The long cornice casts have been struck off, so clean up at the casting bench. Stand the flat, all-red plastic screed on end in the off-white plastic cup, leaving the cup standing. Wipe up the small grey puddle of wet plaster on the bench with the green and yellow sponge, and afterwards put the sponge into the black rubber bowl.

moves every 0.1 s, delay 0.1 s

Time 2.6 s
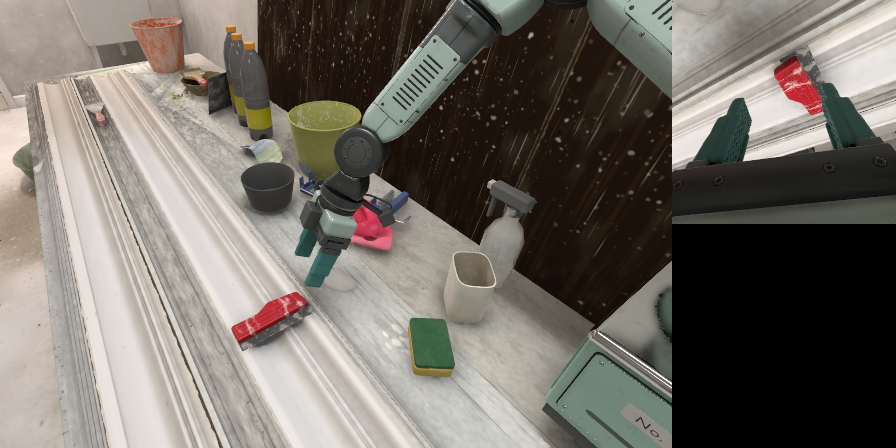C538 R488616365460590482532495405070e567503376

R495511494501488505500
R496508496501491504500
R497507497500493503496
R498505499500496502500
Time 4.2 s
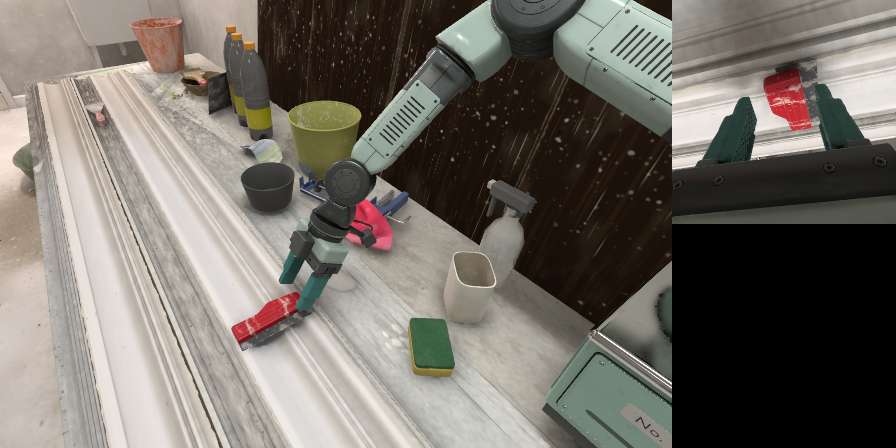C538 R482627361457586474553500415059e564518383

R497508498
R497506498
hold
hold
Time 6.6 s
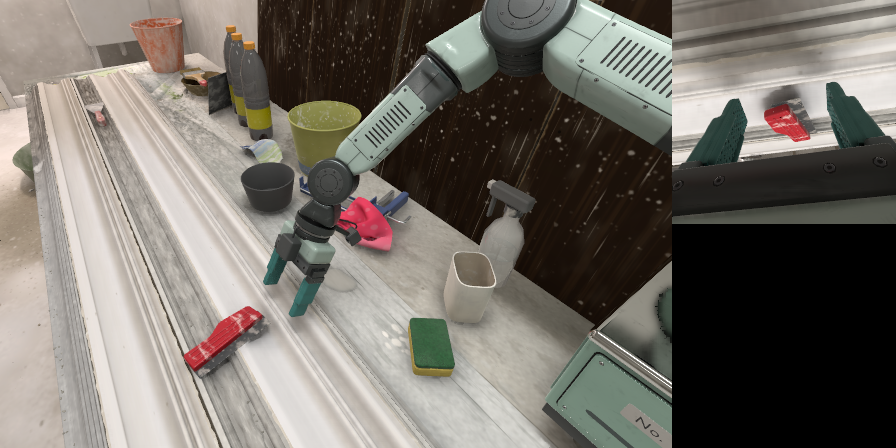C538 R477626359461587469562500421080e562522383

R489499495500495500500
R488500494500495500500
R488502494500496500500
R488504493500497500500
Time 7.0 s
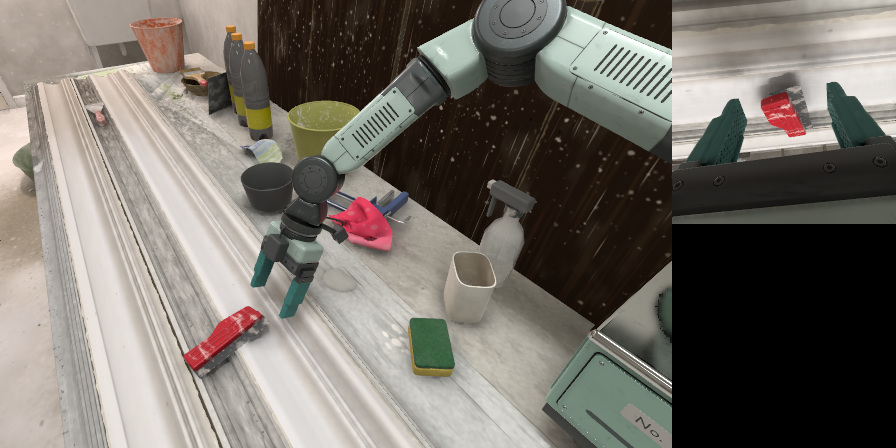C538 R473625357463587466567500426080e559525382

R488506492500497500500
R489508492
R490509493
R492509494
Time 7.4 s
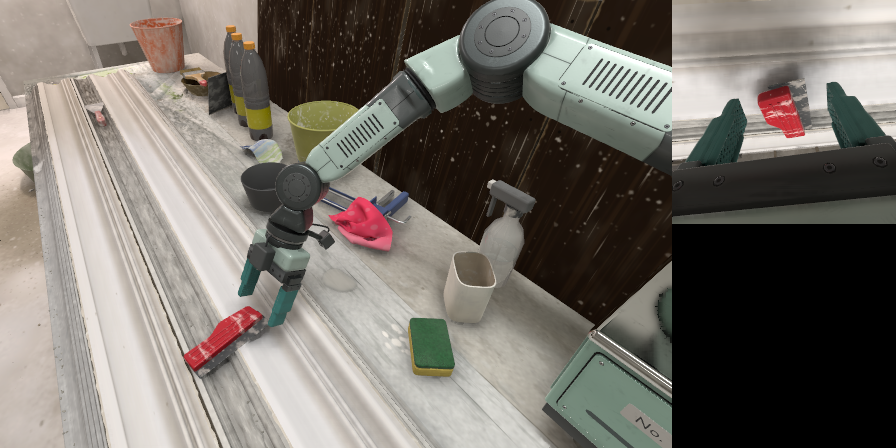C538 R468628354465587465570500429080e555530379

R494509494
R495507495
R497506497
R498504499
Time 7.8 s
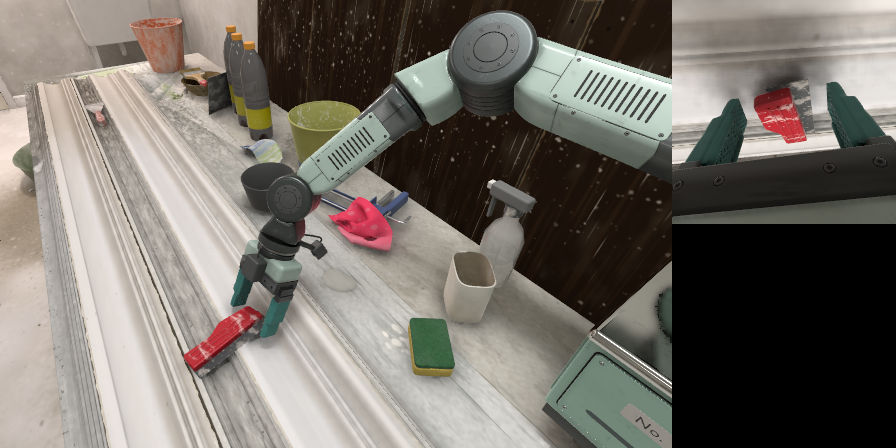C538 R465631351465587465570500429080e552533377

hold
hold
hold
R500500499500500500497
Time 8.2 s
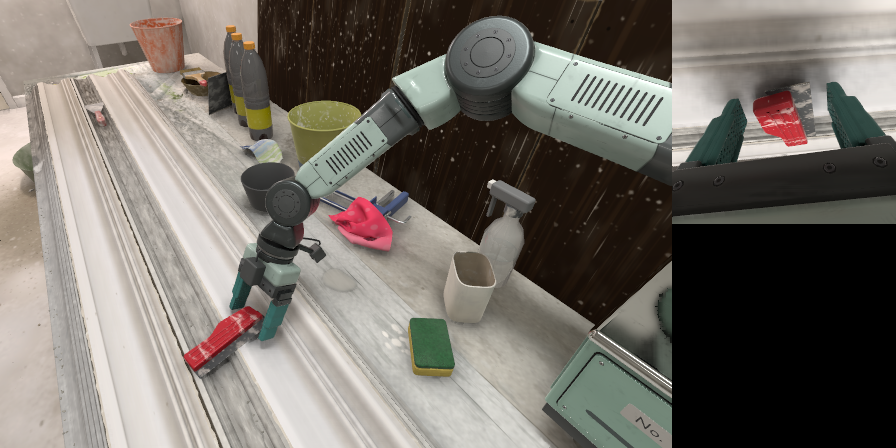C538 R464633351465587465570500429080e552534377

R499501499500500500496
R499502499
R499503499500500500497
R498503499
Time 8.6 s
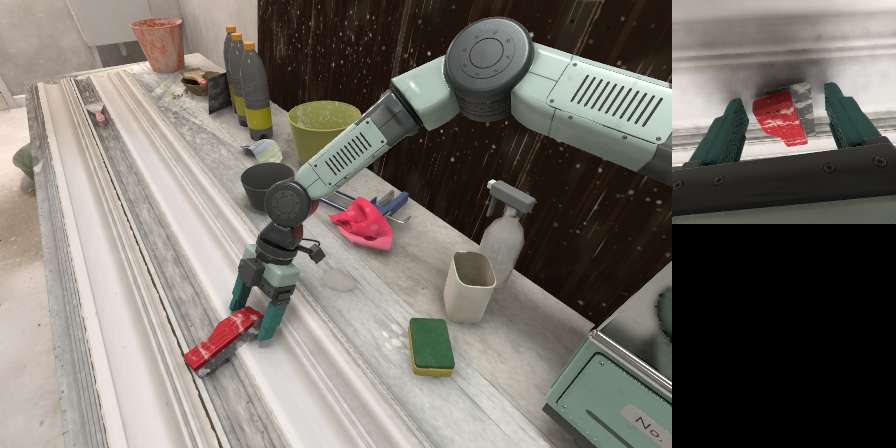C538 R464633351465587465570500429076e551535377

R498502499500500500497
hold
hold
R500500500500500500497
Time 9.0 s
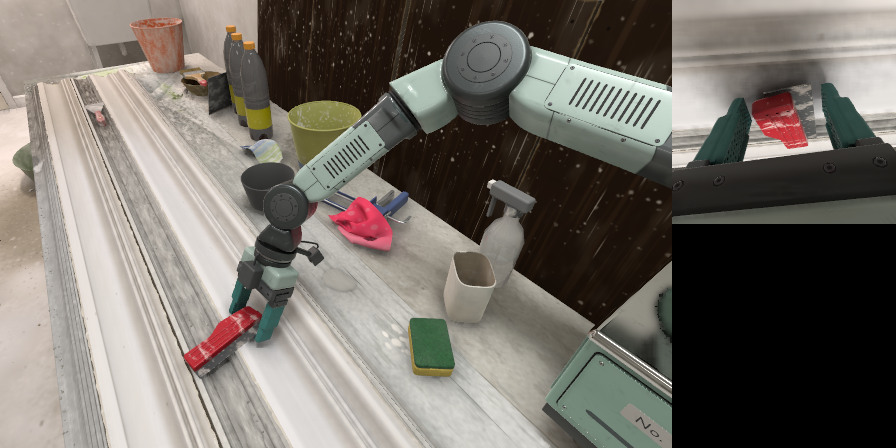C538 R464634350465587465570500429070e551536376

hold
R500500500500500500497
hold
R500500500500500500497
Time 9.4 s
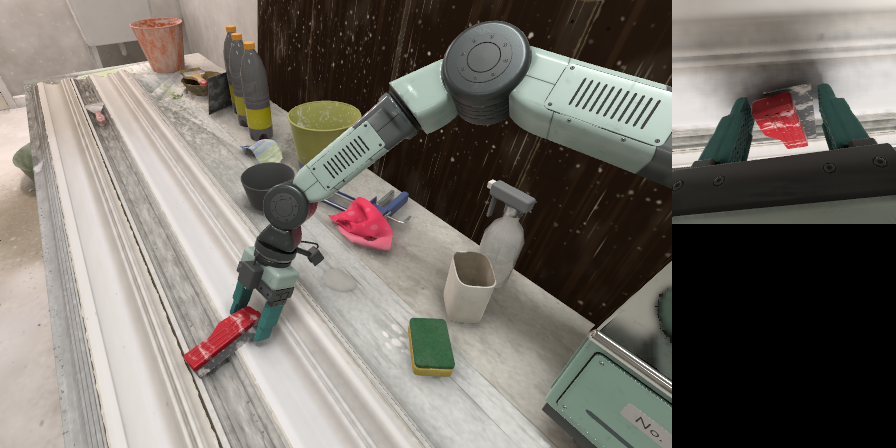C538 R464634350465587465570500429064e551536376

hold
R500500500500500500497
hold
R500500500500500500497
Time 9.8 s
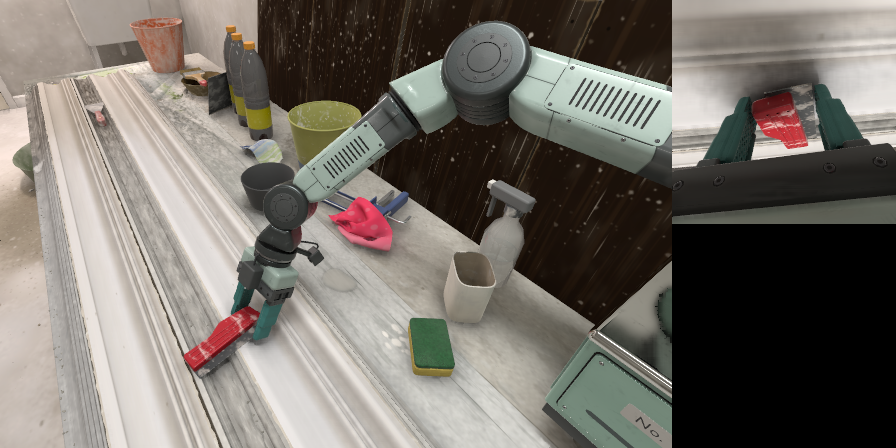C538 R464634350465587465570500429058e551536376

hold
hold
hold
hold
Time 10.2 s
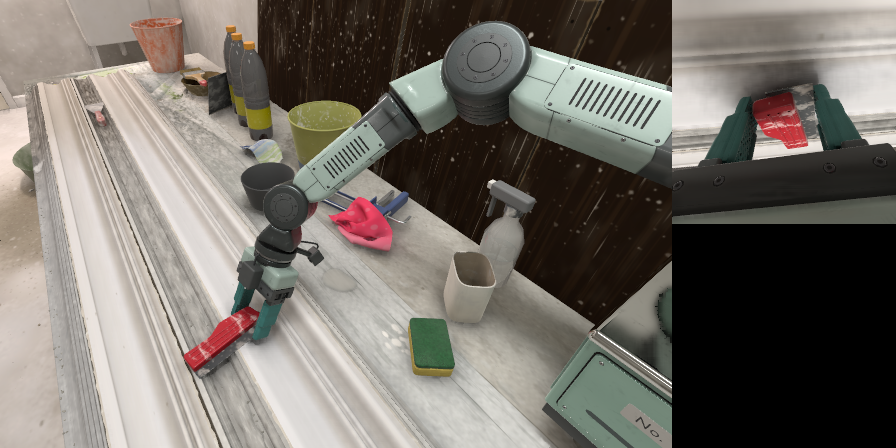C538 R464634350465587465570500429056e551536376

hold
R500500501500500500493
hold
hold
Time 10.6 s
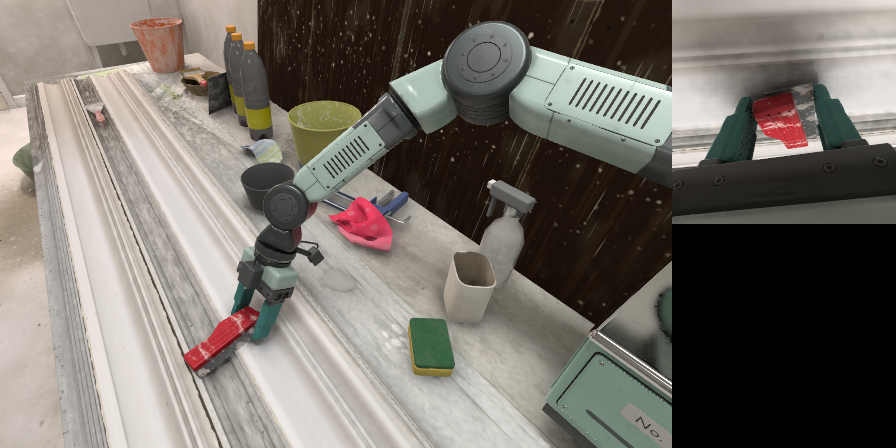C538 R464634350465587465570500429056e551536376

hold
R500498500
R501496500
R502491500
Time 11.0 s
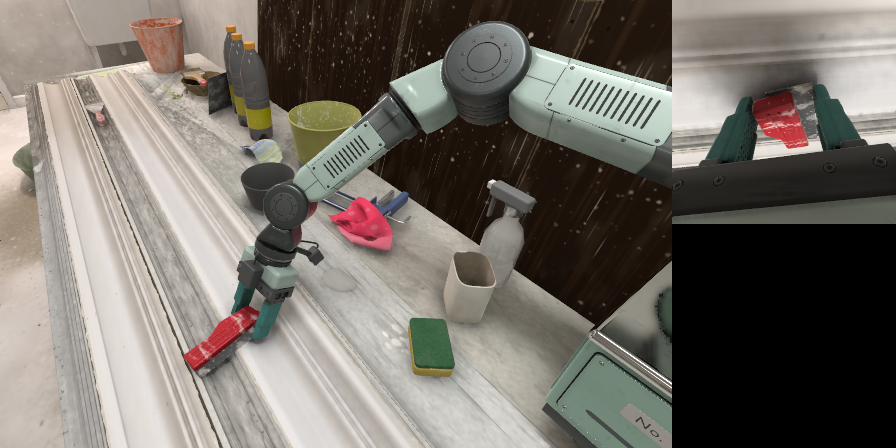C538 R464633350465587465570500429055e551536376

R502486501
R503484501500500500493
R504484501
R505484501
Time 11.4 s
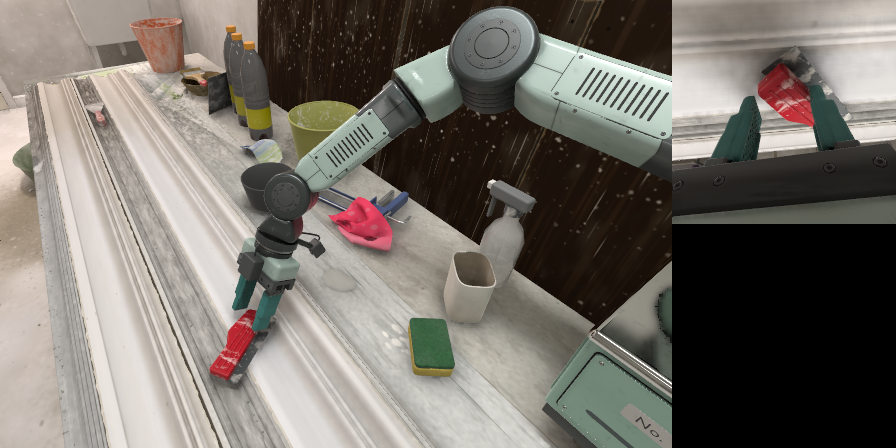C538 R465629351465587465570500429049e552531377

R505485501500500500493
R505487501
R503493501500500500493
hold
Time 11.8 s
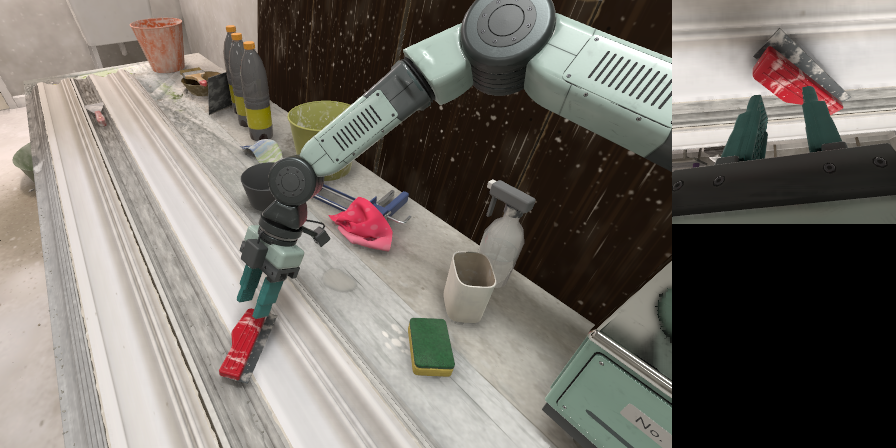C538 R467622351464587465570500429037e555525378

R500501500500500500493
hold
R500500500500500500493
hold
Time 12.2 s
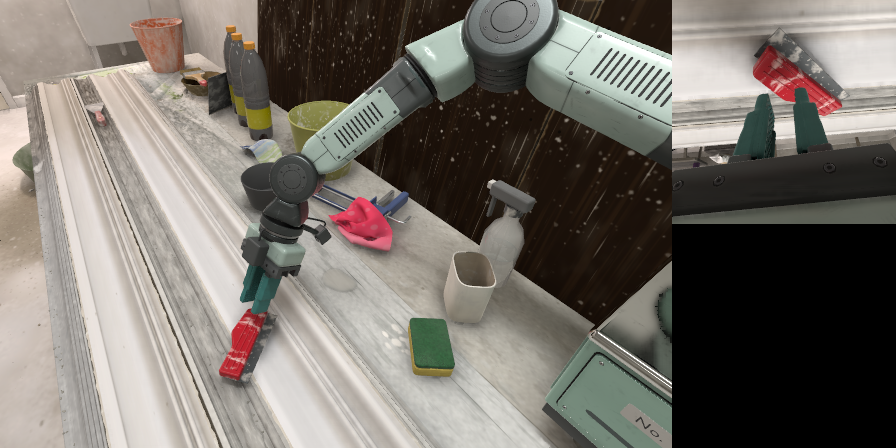C538 R467622351464587465570500429023e555525378

R500500500500500500494
R500500500
R500500500500500500497
hold
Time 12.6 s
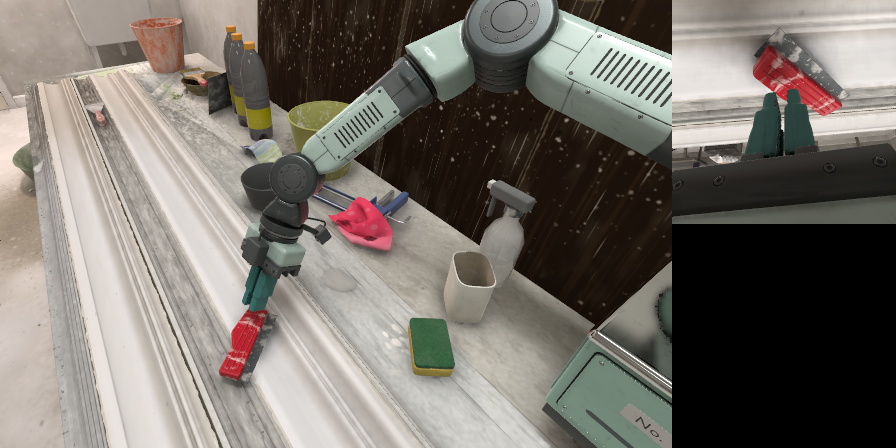C538 R467622351464587465570500429009e555525378

R500500500500500500526
R500500499501499500500
R500500498502498500540
R500501497504496500540
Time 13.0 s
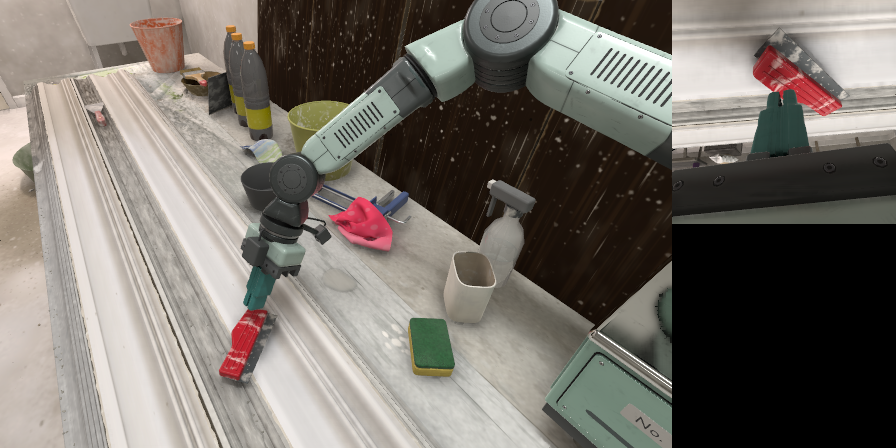C538 R467622351465587465570500429007e555525378

R500502497506494501540
R500503495508492501531
R500503494509491501522
R500503493509491501500
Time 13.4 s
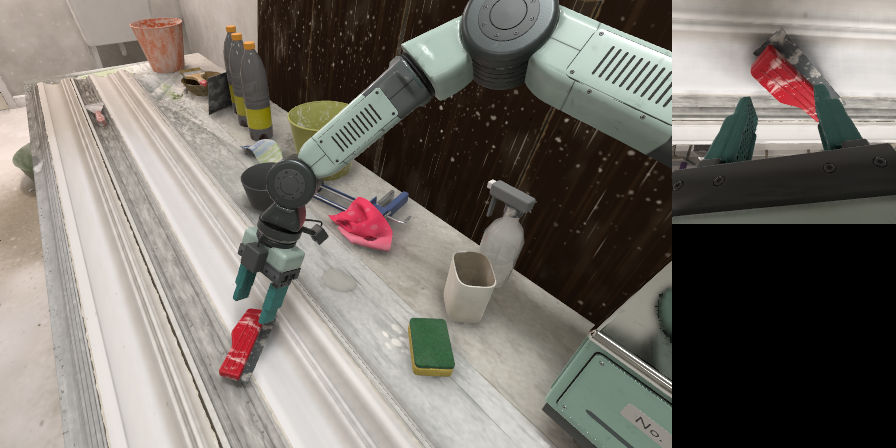C538 R467623350467589470576506435064e553523375

R501505494508491500500
R500505493509490500500
R500505494509490501500
R499504495509491501500
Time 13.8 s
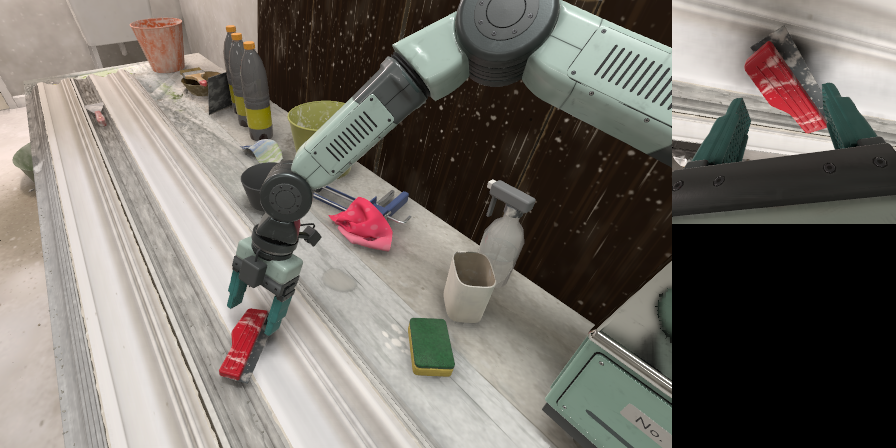C538 R467624347469592476583513446072e549521369

R499505496509491500500
R499505495509491501500
R499506497509491501500
R499506497509491501500
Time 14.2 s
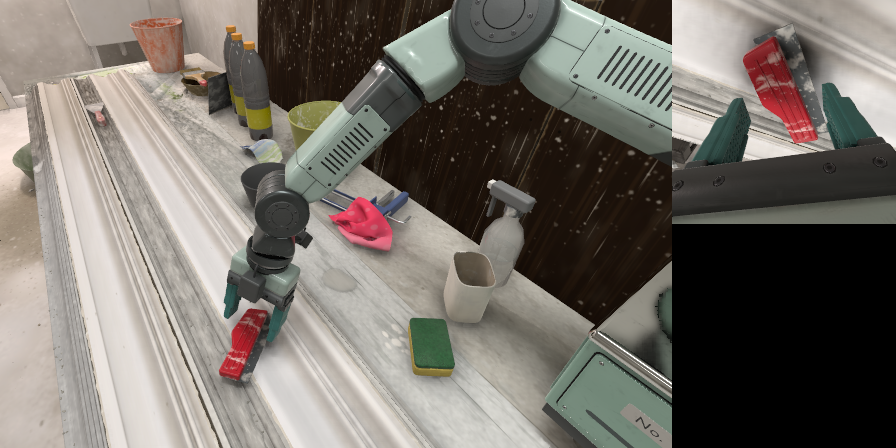C538 R467627345471594485590522462072e546519363

R498506498508492500500
R499507499507493500500
R499507499505495500500
R499506498503497501500
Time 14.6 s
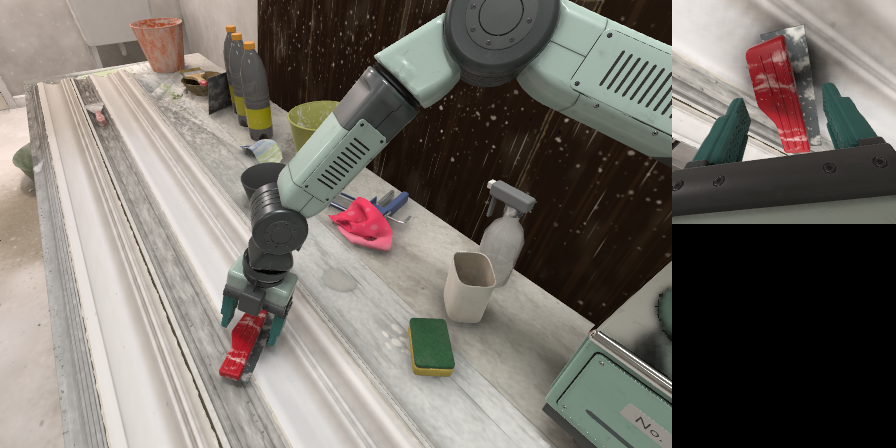C538 R466629344472596492593526475072e542518357

R498504499
R499503500
hold
hold
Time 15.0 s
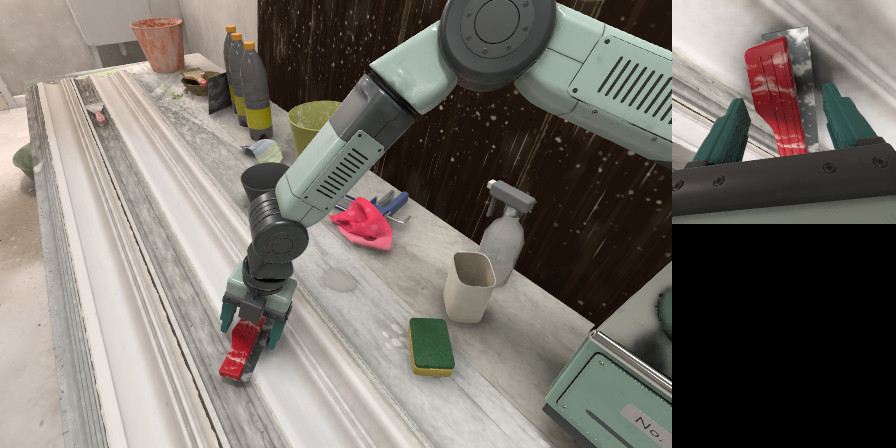C538 R466631344471596494594527479072e541519356

hold
R500501500
R499502500
R499504500
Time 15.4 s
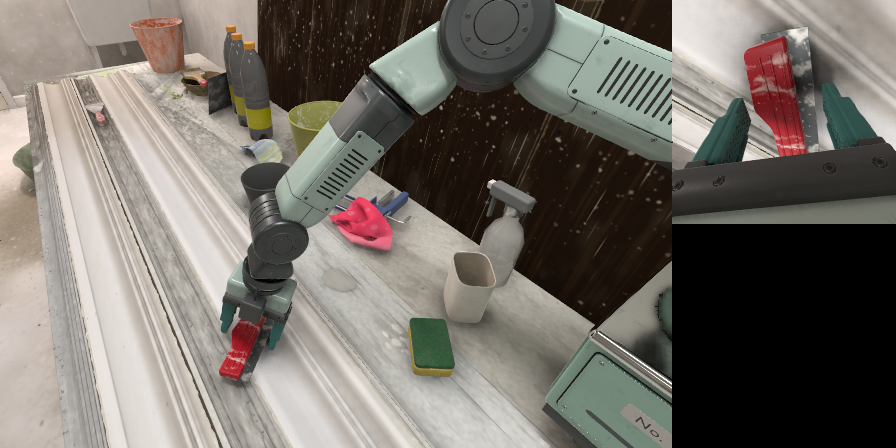C538 R466631344471596494594527479072e541519356

R498505499
R498506499
R498506499
R499505500
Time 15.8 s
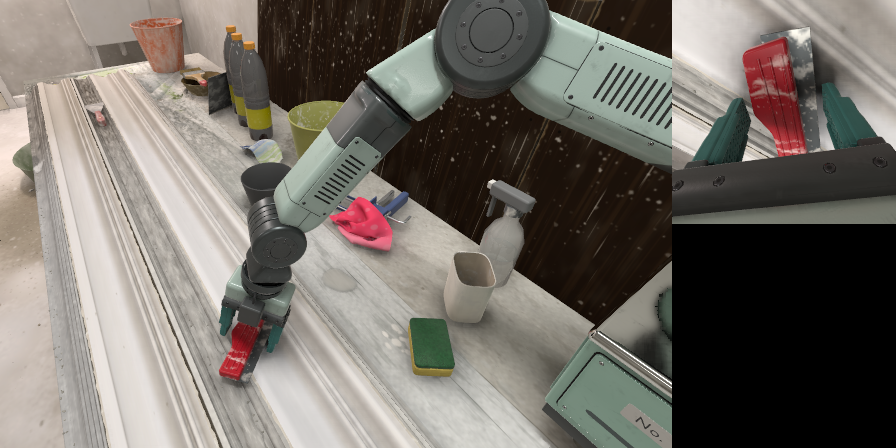C538 R465633343471596494594527479072e540521355

R499503500
hold
hold
hold
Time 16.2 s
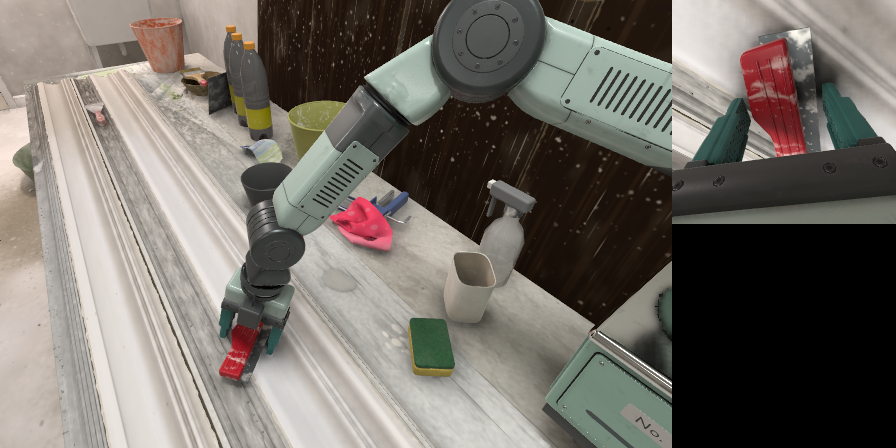C538 R465634343471596494594527479072e540522356

R499502500500500500497
R499502500500500500496
hold
hold
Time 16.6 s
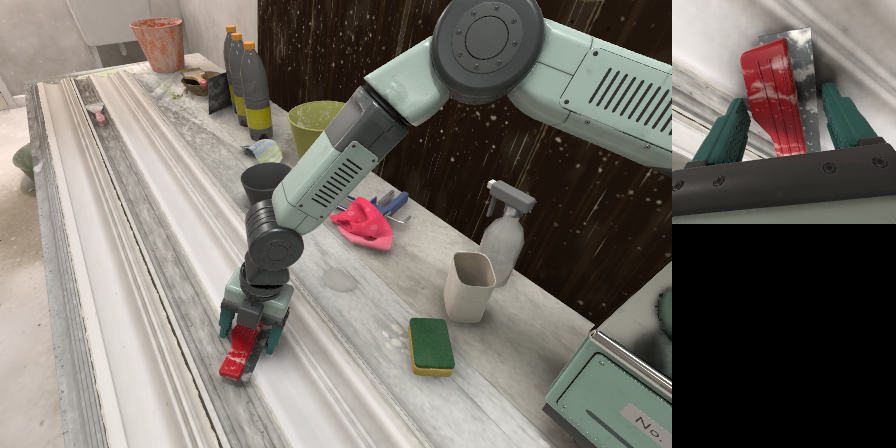C538 R465634343472596494594526480071e540523356

R498501500501501501497
hold
R498501500500500501497
hold
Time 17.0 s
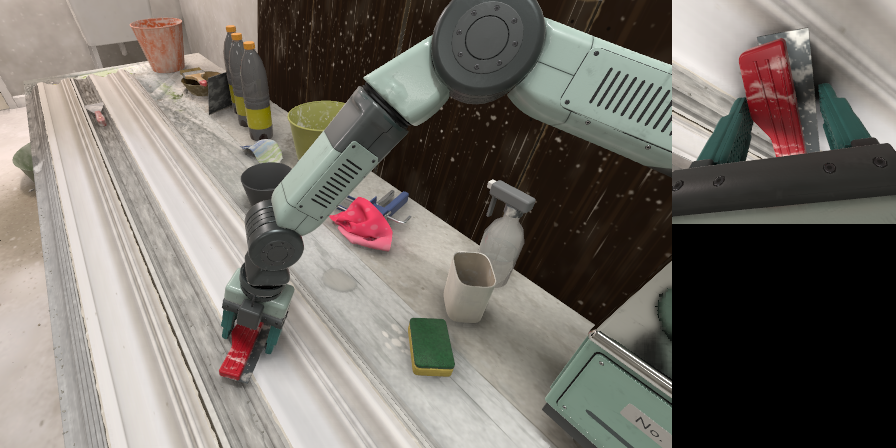C538 R465634343473596494594526479066e540522355

R498501500500500502497
hold
R498502500501501501497
hold
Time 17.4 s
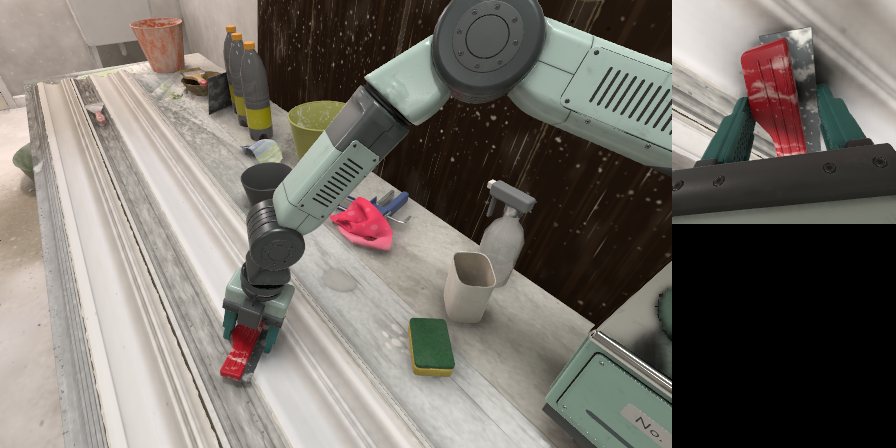C538 R465634343472596494594526480061e540522356

hold
R498502500500500501496
R498502500500500501508
hold
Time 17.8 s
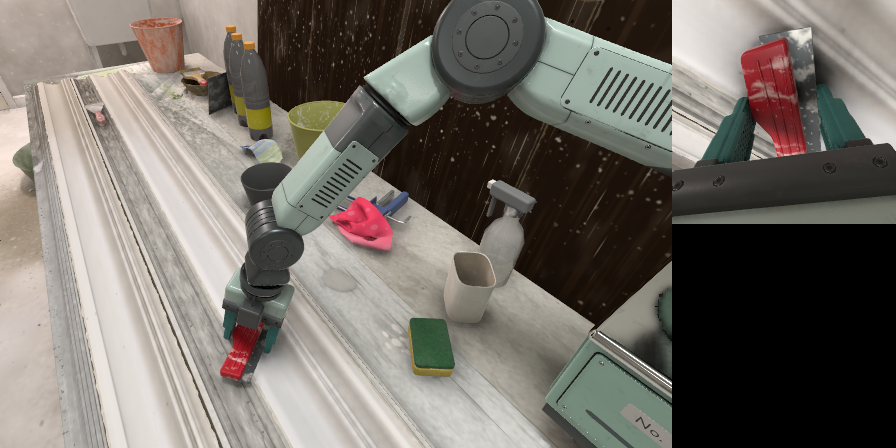C538 R465634343473596494595526480060e540522356

hold
hold
hold
R498500500
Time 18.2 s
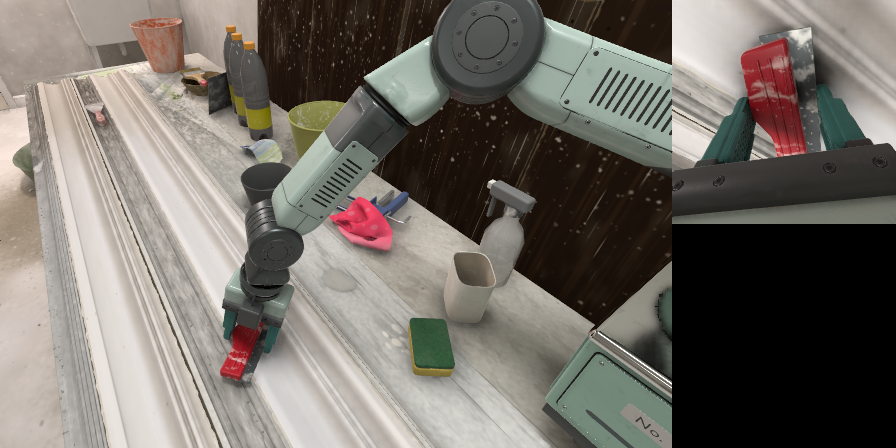C538 R465634343473596494595526480060e540522356

R499499500
R500497500
R502494500
R503492501
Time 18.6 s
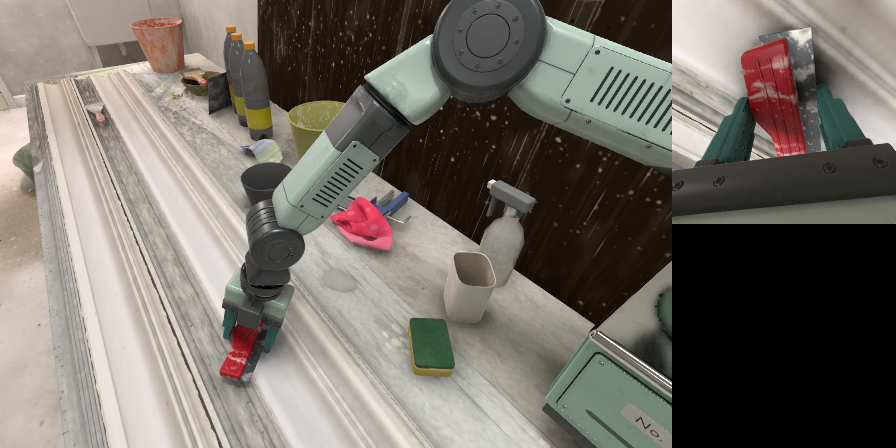C538 R465634343472596494594527480060e540522355

R503492501
R503491501
R502490501
R502491501
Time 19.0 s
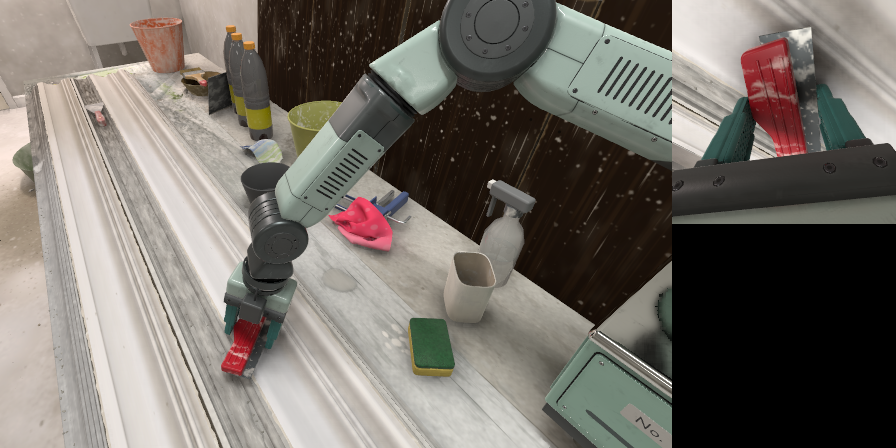C538 R466631344472596494594527480060e541518356

R502492500
R501493500
R500495500
hold
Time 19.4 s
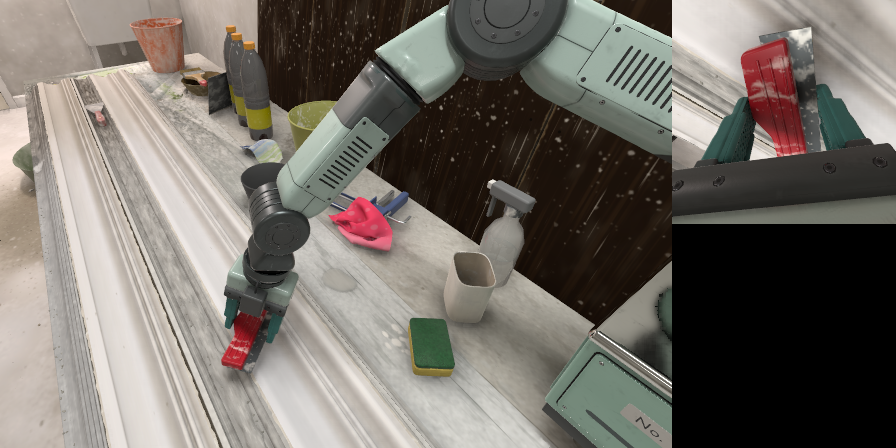C538 R467627344472596494594527480060e543516356

hold
hold
R501499501
R501498501
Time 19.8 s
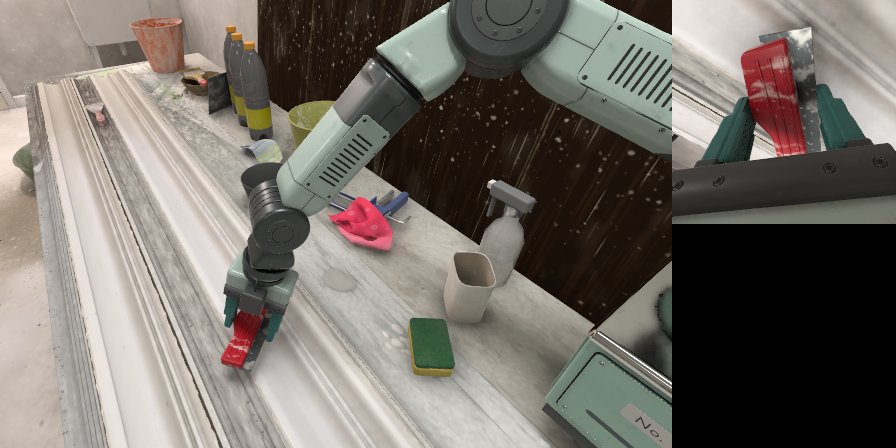C538 R467627344472596494594527480060e543515356

R502496501500501500500
R503495500
R504493501501502498500
R505491503503503496500
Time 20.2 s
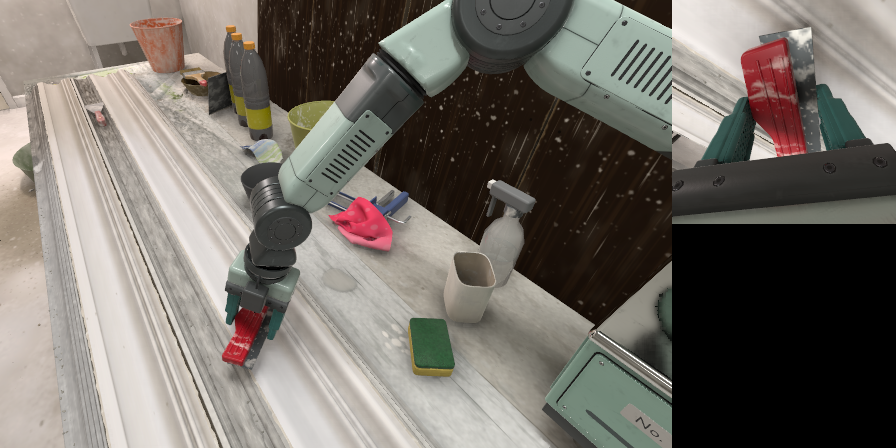C538 R467625344472596495594527479060e544514356

R506488504504504495500
R509488504504505494500
R511486504505507492500
R514485506506508491500
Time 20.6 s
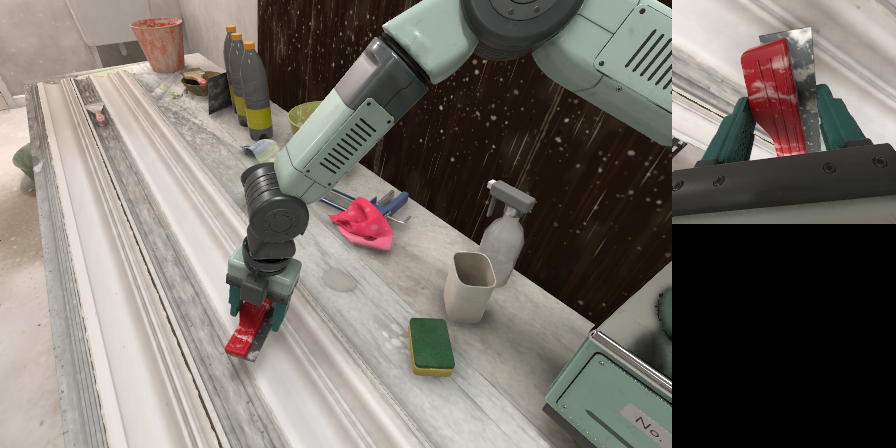C538 R470621345477597500594522476060e544509353

R516483506507508490500
R519483507507509488500
R521481507508510488500
R523482508508510488500
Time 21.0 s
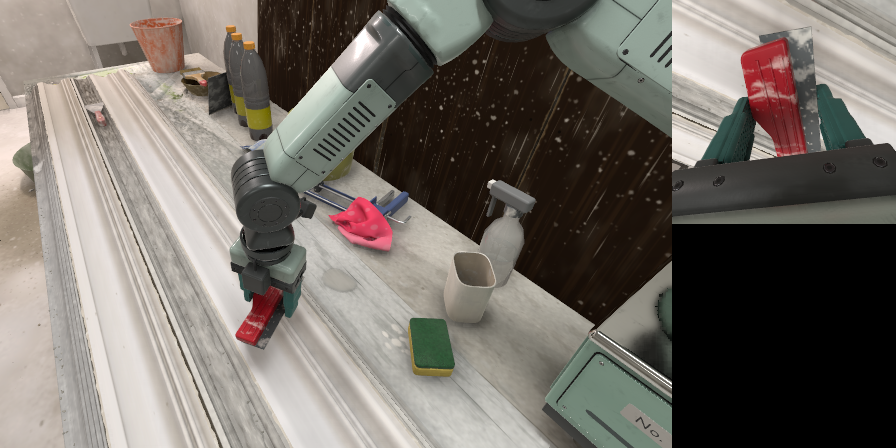C538 R477614348493599512593511465060e544504346

R524483507507510488500
R526484508507510488500
R527483508508510488500
R528483509508510488500
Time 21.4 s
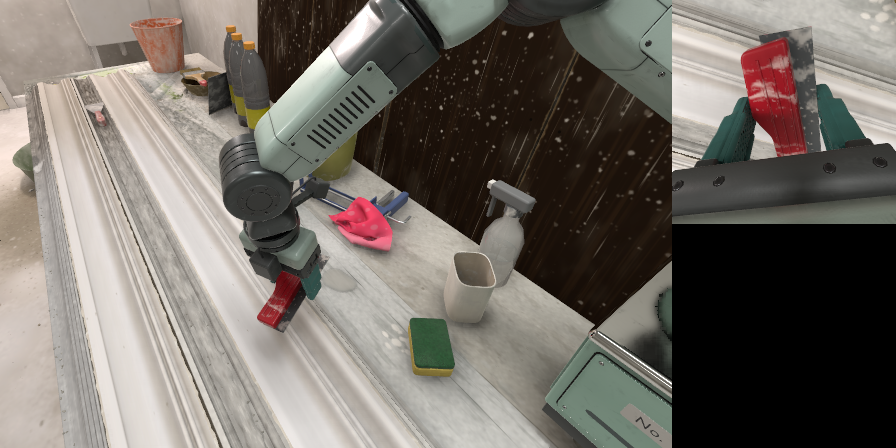C538 R487607351513597522588500452060e545500341

R528484508508509488500
R529485509508510488500
R531487508508510488500
R532487509507510488500
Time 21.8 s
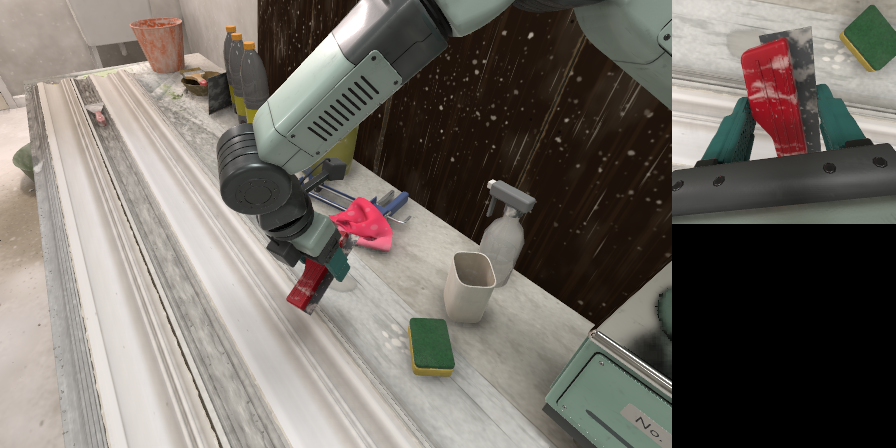C538 R499600355532590530579492439060e545498338

R532487509507510488500
R533488509508510488500
R533489508508509488500
R533489507508510488500
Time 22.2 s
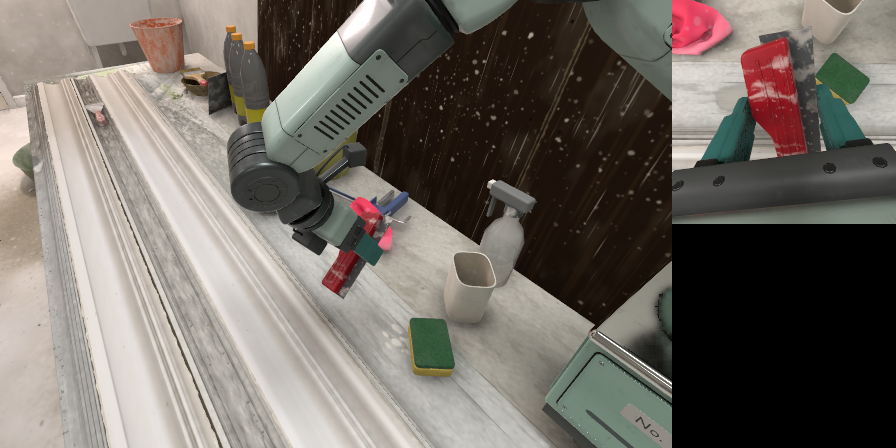C538 R513595359551579533567487427060e546496337

R532491506508510488500
R532493506507510488500
R533493507507510488500
R533494507508510488500
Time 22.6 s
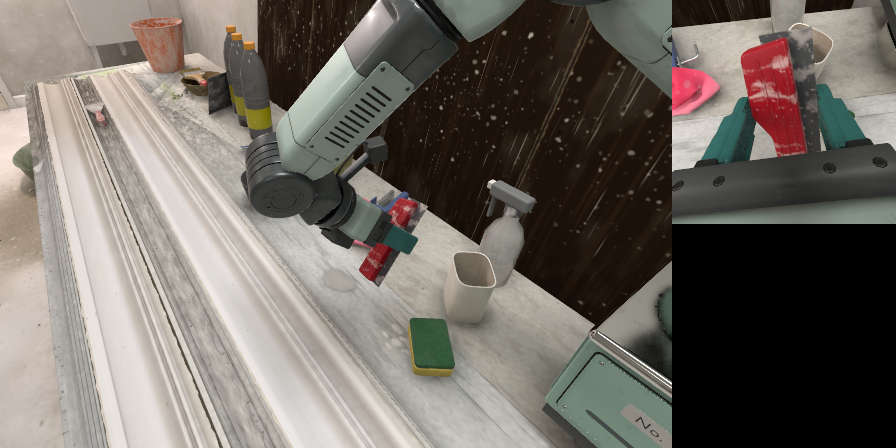C538 R525591361567567533555486418060e545496336

R532495506508510488500
R532496506507510488500
R533496506508510488500
R532497505508510489500
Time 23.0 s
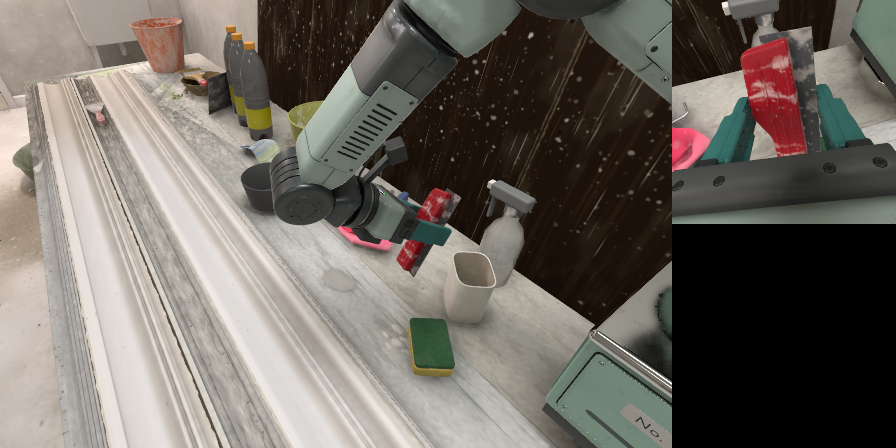C538 R539589364581550529540487409060e544498338

R531498505508510489500
R530499504507510488500
R527501503506509489500
R524502503506508490500
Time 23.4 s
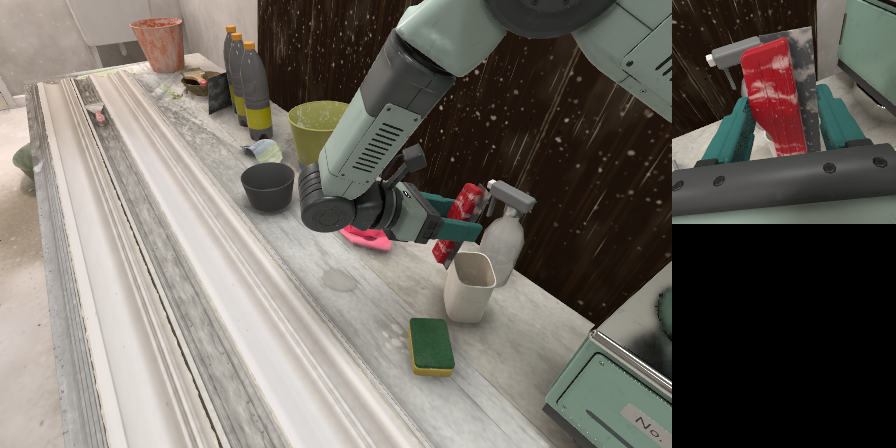C538 R554588367593531520523493403060e543502340

R519503503506507492500
R516503503505506493500
R514503502504505494500
R511502502502503496500
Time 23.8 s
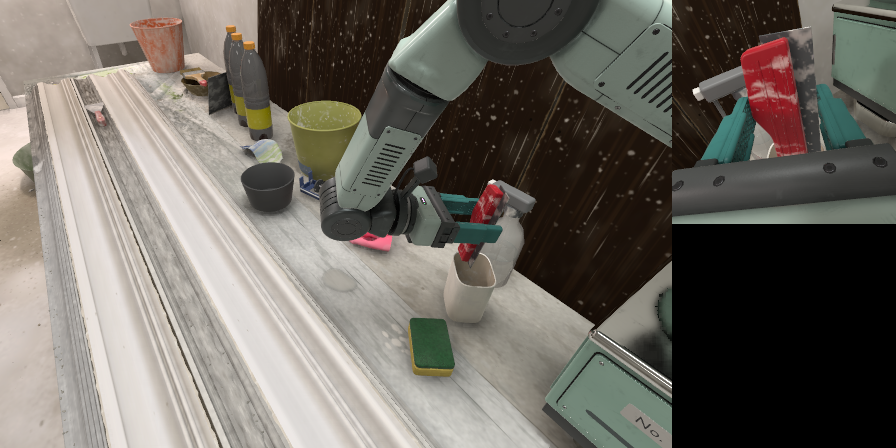C538 R563589368598517511511499401060e541507343

R509502502501502497500
R507502502501501499500
R505501501
R503500500
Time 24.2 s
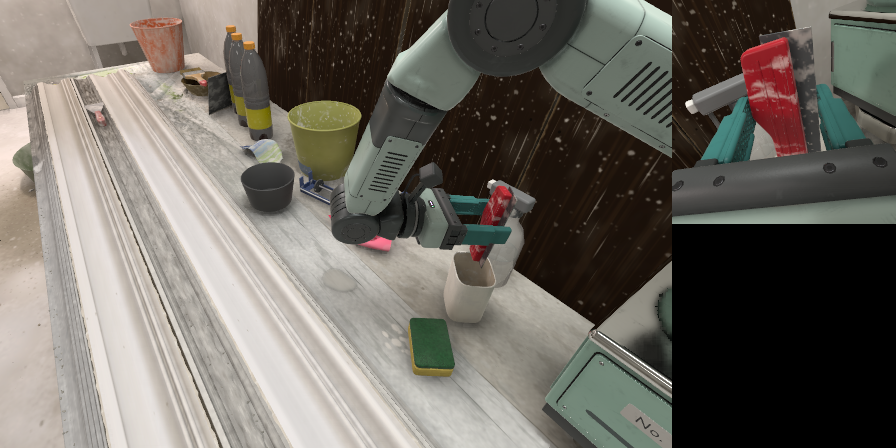C538 R567590369599513508508501400060e540510345

hold
hold
hold
R500502500
